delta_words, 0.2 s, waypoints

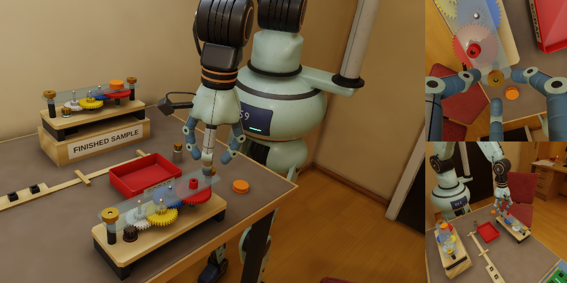R 27 330 538, 0 100 1, 14 0 99, 45, tips 0 -30 146, 26 15 146, -26 16 146. Base. Camera 452, 5 48 88, 100 -10 0

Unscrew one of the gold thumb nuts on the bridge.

R right 1 down 9 tipaway 0 close 8t500504500i496498500m503498500 B500500500
